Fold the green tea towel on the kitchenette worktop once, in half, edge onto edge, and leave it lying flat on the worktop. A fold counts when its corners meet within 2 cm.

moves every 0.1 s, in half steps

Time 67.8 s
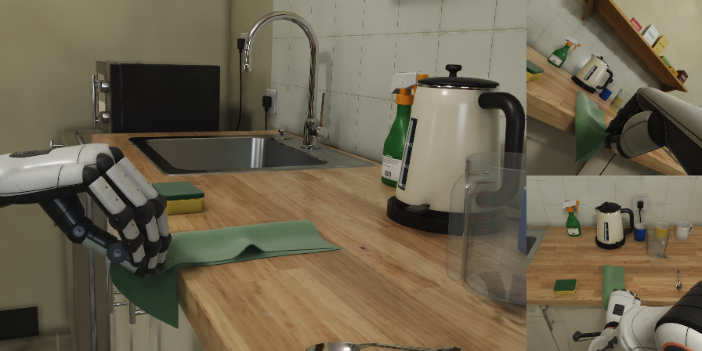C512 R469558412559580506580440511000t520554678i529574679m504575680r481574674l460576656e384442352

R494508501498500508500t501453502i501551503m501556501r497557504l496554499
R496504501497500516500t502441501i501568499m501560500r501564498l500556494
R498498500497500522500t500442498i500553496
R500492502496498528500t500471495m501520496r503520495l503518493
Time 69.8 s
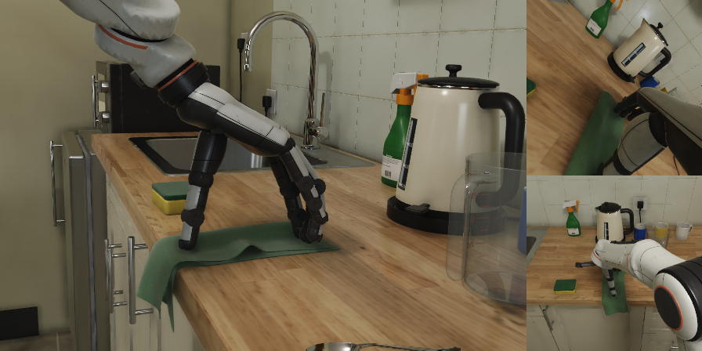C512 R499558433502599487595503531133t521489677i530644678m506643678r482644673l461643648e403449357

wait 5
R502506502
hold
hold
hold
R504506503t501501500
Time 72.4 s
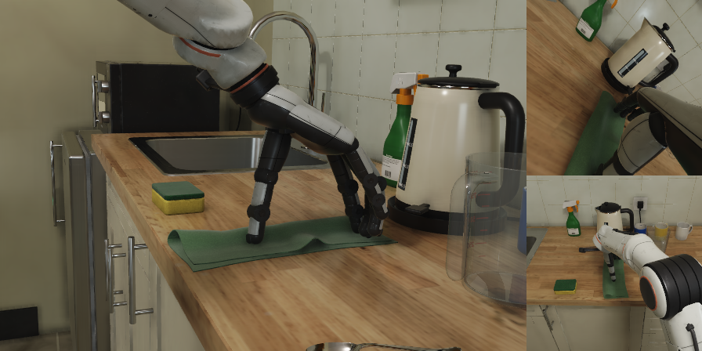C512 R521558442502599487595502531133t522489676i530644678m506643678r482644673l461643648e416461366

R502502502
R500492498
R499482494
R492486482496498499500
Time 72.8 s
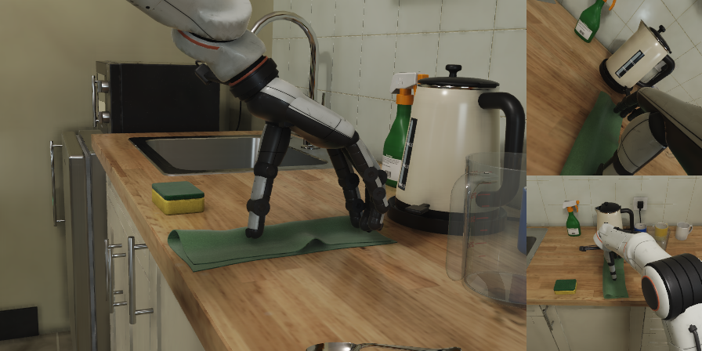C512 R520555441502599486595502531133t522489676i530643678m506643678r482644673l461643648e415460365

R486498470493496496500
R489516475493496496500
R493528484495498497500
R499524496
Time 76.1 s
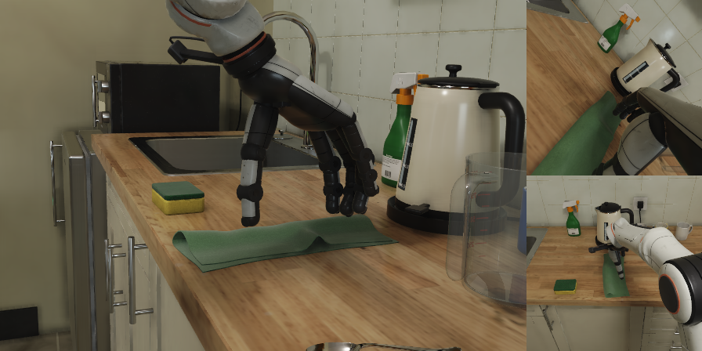C512 R513549436503599485581506558116t522497677i530633678m506636678r482637673l460639650e411452356

R464488497502456509500t500513500i500489500m500488500r500489500l500497502
R462494496502456511500t500513500i500489500m500488500r500489500l500495502
R458492497502454511500t500512500i500489500m500488500r500489500l501492503
R455492499502452511500t500511500i500489500m500488500r500488500l500489503
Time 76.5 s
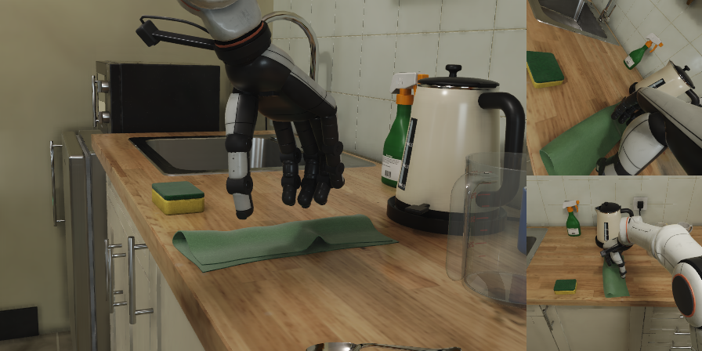C512 R503546434502599487556510582084t521513677i530618678m506620678r482623673l461630654e409449351

R453492498501450513500t500510500i500488500m500488500r500488500l500489501
R450496496501444515500t500509500i500488500m500488500r500488500l499491500
R450498496503444513500t500509500i500487500m500488500r500488500
R452500496503446513500t500509500i500487500m500488500r500488500l499493499
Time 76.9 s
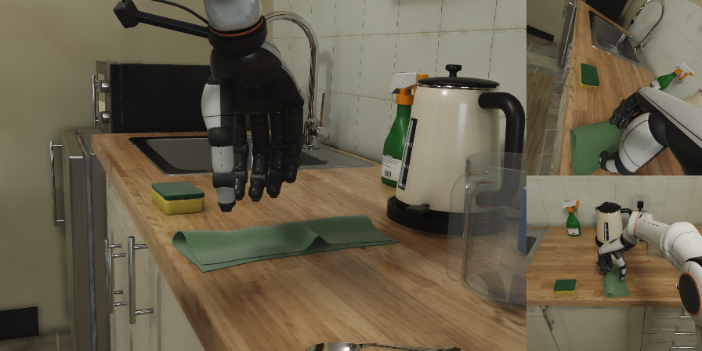C512 R491544433501599488518511598057t521525677i530603678m506605678r482608673l461617655e410449349

R458504495501452513500t500509500i500494500m500488500r500487500l500490500
R464510497499458512500t500509500i500494500m500495500r500494500l500489500
R476512497498470510500t500509500m500496500r500494500l500489500
R492508500499488506500t501506499i500493499m500498499l500489500
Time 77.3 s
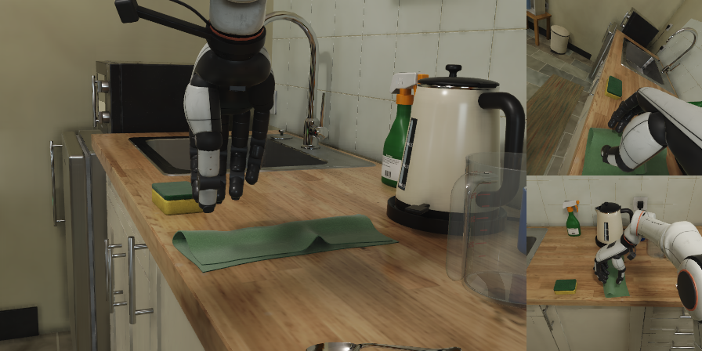C512 R482545431499599489486511598037t521536677i530594678m506595678r482596673l461604655e413451351

R500504502t500499500i500499500m500498500l500499500
Rt500499500l500497500
Rt501511498i499496499m500497499l500498500
R497508504498496502500t500503500i500501500m500499500
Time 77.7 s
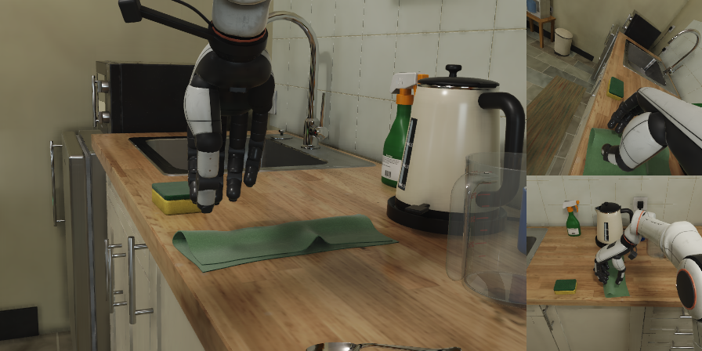C512 R482545431498599489485511598032t522539676i530591678m506593678r482594673l461599655e414452351

R492516507496486499500t500506499i500497499m500498499
R492520509492480498500t499496502i500504501m500502501
R490520508492480498500t499497501i500502500
R492526507492478498500
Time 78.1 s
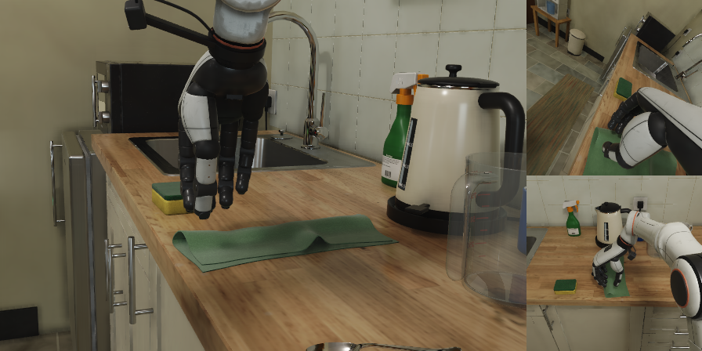C512 R479548431500599484473515595030t521541677i530592678m506593678r482594673l461597655e416454354

R495534503494472499500t500499500
R500536498498478502500
R504528493502490502500
R509520488
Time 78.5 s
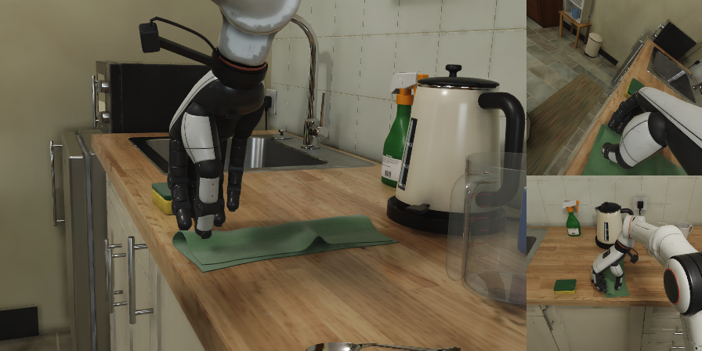C512 R479554430503598482459517590031t521540677i530593678m506593678r482594673l461597655e419457356

R509518486502500500500
R509520488504500503500
R508516491504500503500
R508514493509500504500
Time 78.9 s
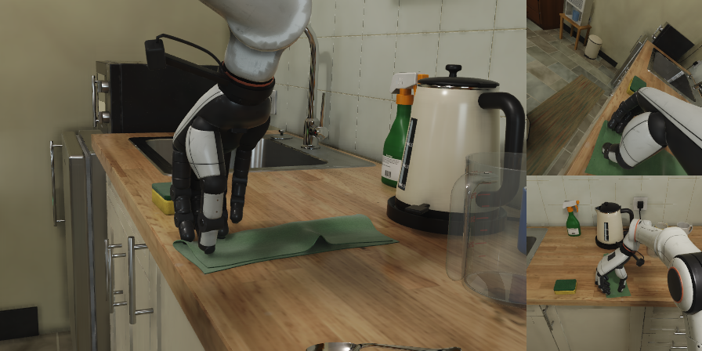C512 R480557427502599485459514590031t521540677i530593678m506593678r482594673l461597655e421458355

R506512493519500508500
R503512495518500510500
hold
hold
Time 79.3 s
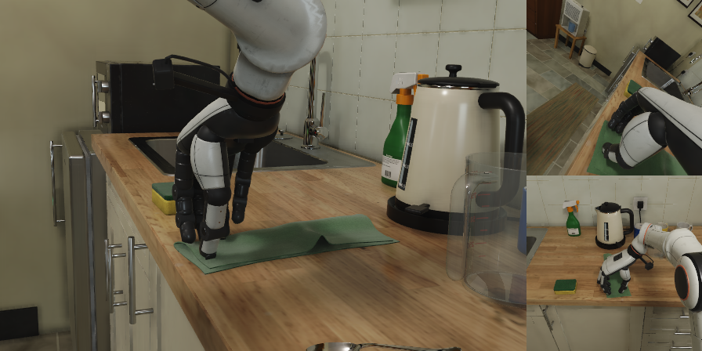C512 R481558426497600497458502591031t521540677i530593678m506593678r482594673l461597655e423458352

Rm499500500
hold
R501508504502500500500t500493500i500506500m499506500r500506500l500505500
R498508508504500499500t500489500i500509500m500510500r500508500l500508500
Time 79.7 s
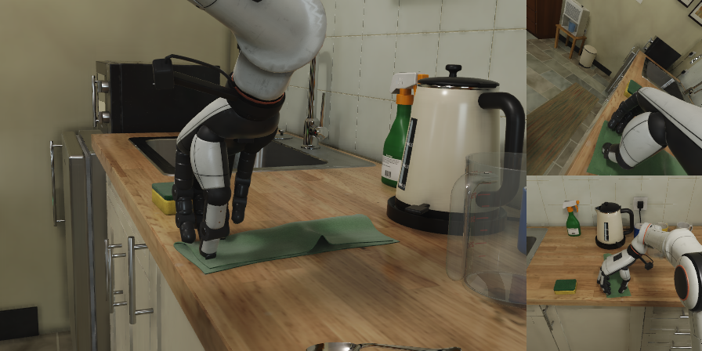C512 R481558426497600497458502591033t521539677i530594678m505594678r482595673l461598655e423458352

R496508509t500488500m500510500
R498508510t500489500m501505500
R498508508m501500500
R499508506500500500500
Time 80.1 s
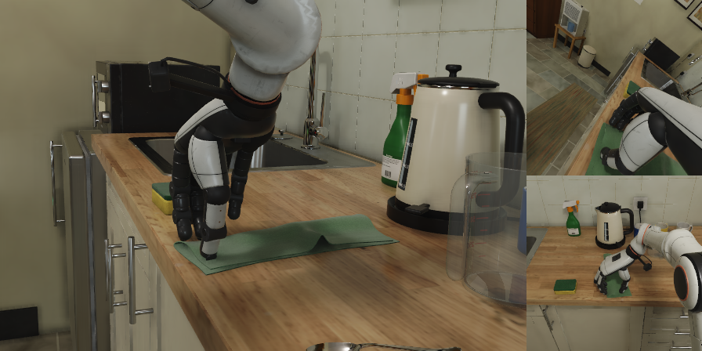C512 R480558427498600498458501591051t522530676i530601678m506603678r482602673l461605655e422458353

Rm500498500
R502508502t500497501
Rt500498501
R502500500t500503501i500495500m500495500r500494500l500495500
R500484500t500509500i500490500m500490500r500488500l500489500
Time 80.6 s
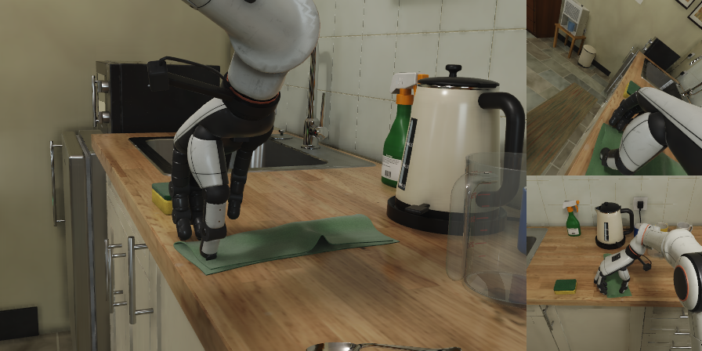C512 R480558427498600498458501591050t521529676i530601678m506600678r482601673l461604655e422457353

R509466506t500512500i500489500m500488500r500487500l500488500
R524452513t500512500i500489500m500488500r500493500l500488500
R543464517507502497500t500510500i500496500m500495500r500494500l500494500
R565486520518504493500t500508500i500496500m500496500l500496500
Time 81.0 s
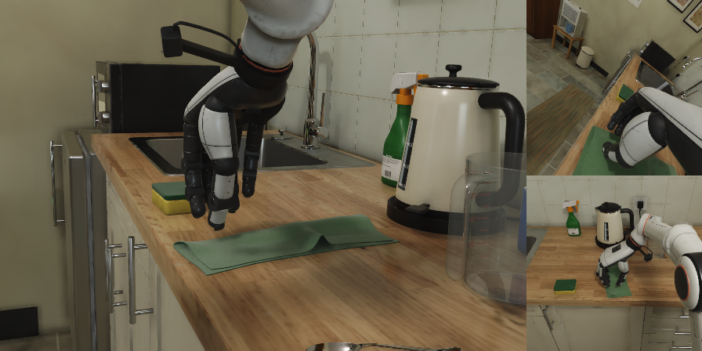C512 R485549429499600500459499591022t522543677i530588678m506586678r482588673l460589655e423458352

R580500519524506491500t500503500i500497500
R586506518527508489500t500499500i500500501m500499500
R586504520529508488500t500506498i500497499m500497499
R584500520529508488500t500502500i500498500m500499500
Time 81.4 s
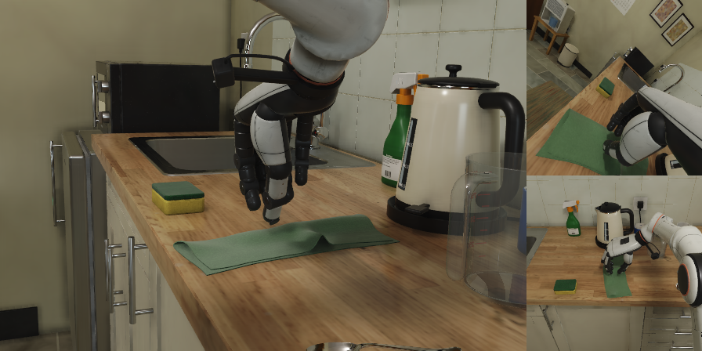C512 R501548433505598517462487592018t522546677i530586678m506585678r482585673l460588655e431465351

R572504517523508488500t500505499i500496499m500499499
R552512517t501508498i500494499m500498499
R531514517t500499500i500501500m500501500
R514508511500500498500t499497501
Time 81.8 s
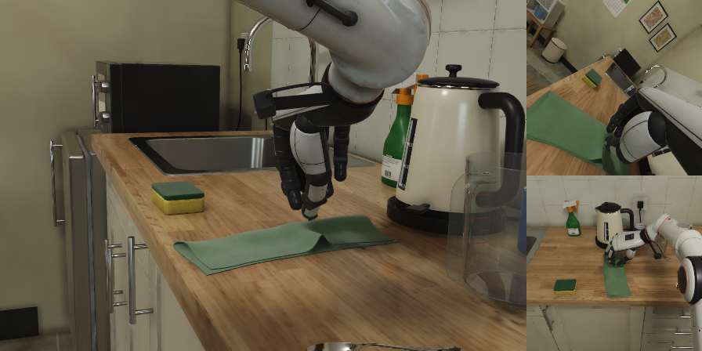C512 R515549437511595528465477591006t522554675i530581677m506583677r482585673l460588655e437471351

Ri500504501
hold
hold
hold
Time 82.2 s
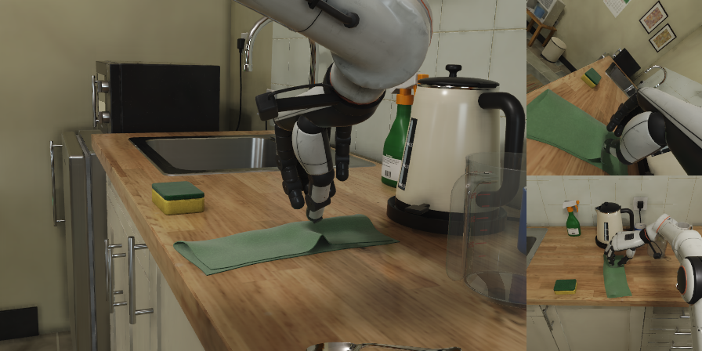C512 R515549437512595529464477591014t521549676i530585678m506584678r482585673l460588655e437471351

hold
R503504505
hold
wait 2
R500514502
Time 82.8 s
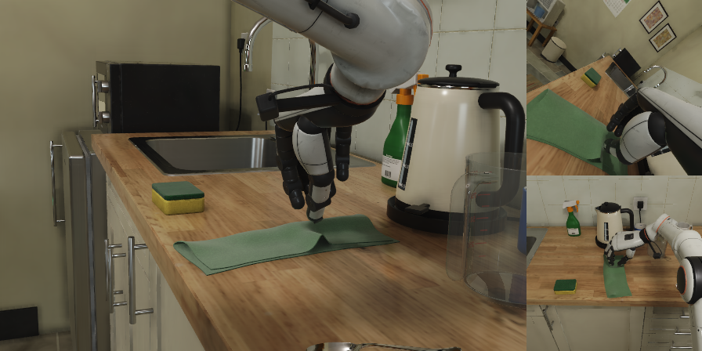C512 R515549438512595529464477591014t521549676i530585678m506584678r482585673l460588655e437472352

R500526502
R500528502
R500522502
R502518502
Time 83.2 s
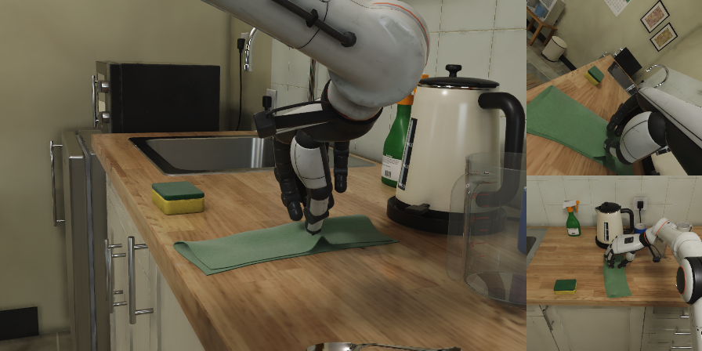C512 R515553438512595529464477591014t521549676i530585678m506584678r482585673l460588655e438472352

R502518502
R502518502
R502516502
hold
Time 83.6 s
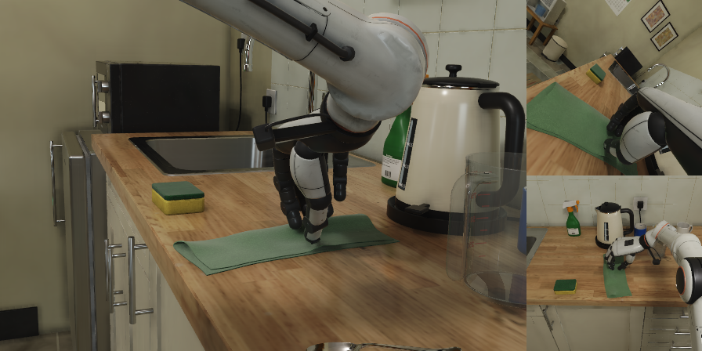C512 R515556437512595529464477591014t521549676i530585678m506584678r482585673l460588655e438473352

hold
hold
hold
R502490502t500493500i500506500m500506500r500506500l500506500
R502474500t501485500i500511500m500512500r500512500l501511500
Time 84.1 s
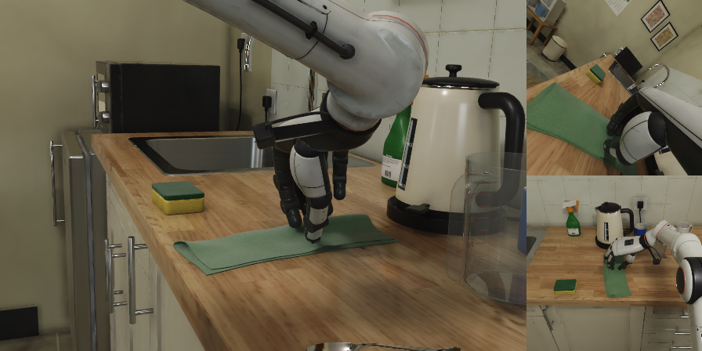C512 R515555437512595529464477591020t521546676i530587678m506588677r482588673l460591655e438473352

R494448499t501482500i500516500m500516500r500516500l500516500
R483434494t500482500i500517500m500517500r500517500l501515500
R464440486497510504500t500484500i500518500m500517500r500517500l500517499
R448462477492518509500m500512500r500512499l500513499
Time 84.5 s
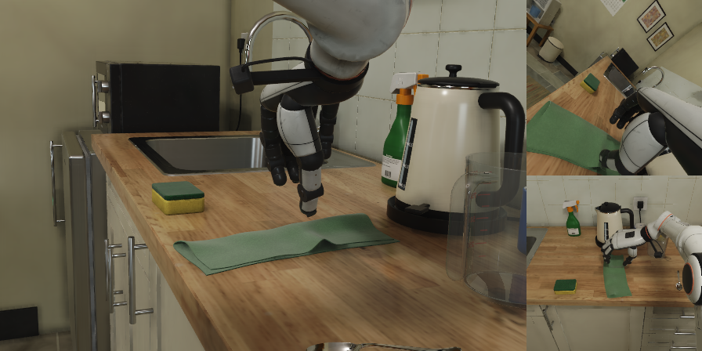C512 R509542434512596527470478593064t521524676i530609678m506609678r482610673l461612655e431464349

R433466468490524510500t500494500
R429466461488528510500l500503500
R438470465488524510500r500501500
R452476476490518508500
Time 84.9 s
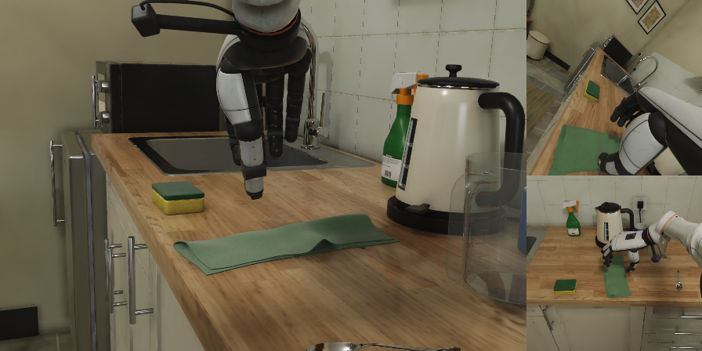C512 R494534427510598518489483598072t521520676i530613678m506613678r482614672l461617655e413449342

R459480481492516509500
R455478478492516509500
R445470468490520510500
R436464462488524510500
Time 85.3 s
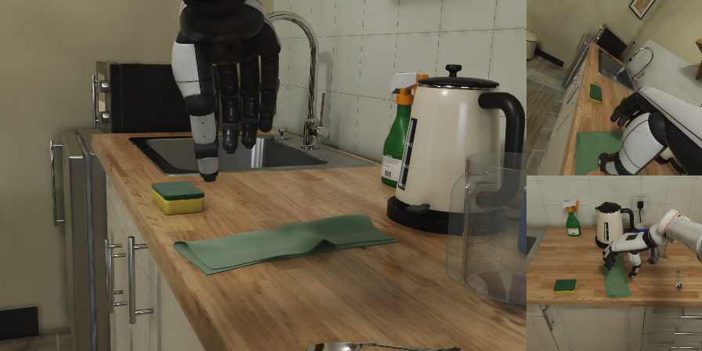C512 R485529421507599512503488599072t521520676i530613678m506613678r482614672l461617655e399442337

R434464464488524510500
R441472471488522510500
R468488487
R490498500
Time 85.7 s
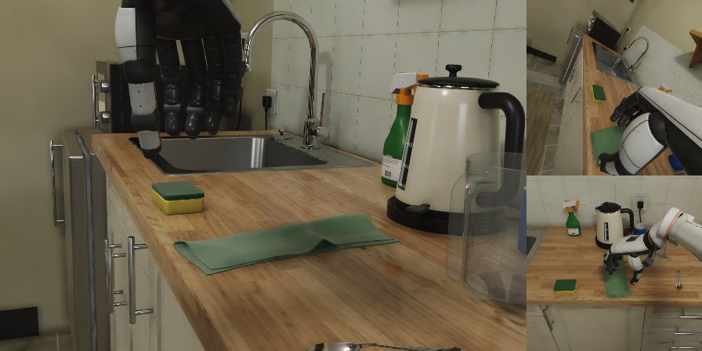C512 R473523415503600505518495598072t521520676i530613678m506613678r482614672l461617655e384438331

R504504503498500502500
hold
hold
hold
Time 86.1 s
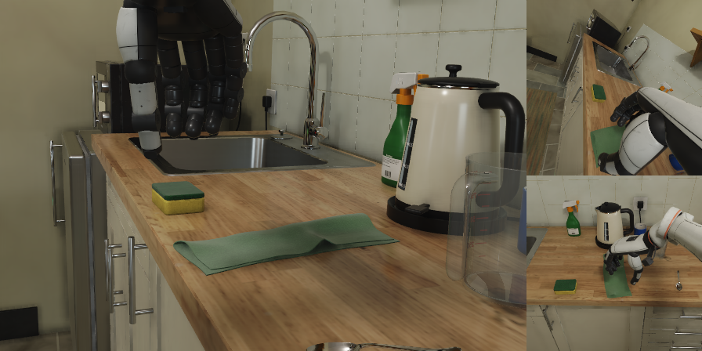C512 R473523414502600504519496598072t521520676i530613678m506613678r482614672l461617655e384438331

hold
hold
hold
hold
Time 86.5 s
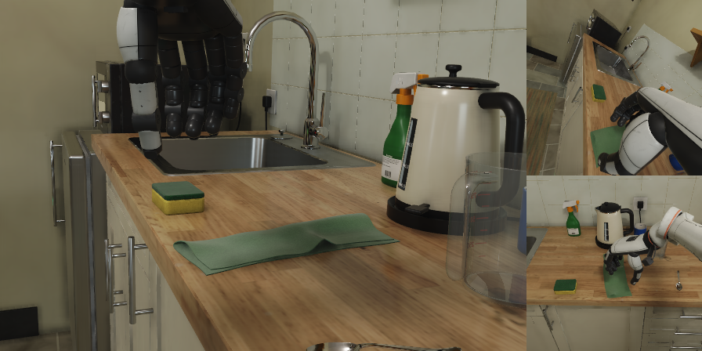C512 R473523414502600504519496598072t521520676i530613678m506613678r482614672l461617655e384438331

hold
hold
hold
hold
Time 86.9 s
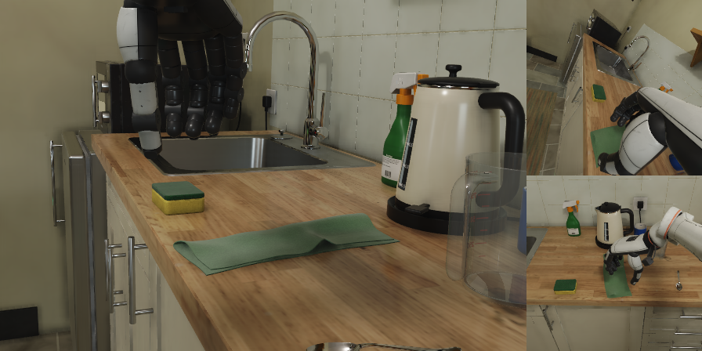C512 R473523414502600504519496598072t521520676i530613678m506613678r482614672l461617655e384438331

done
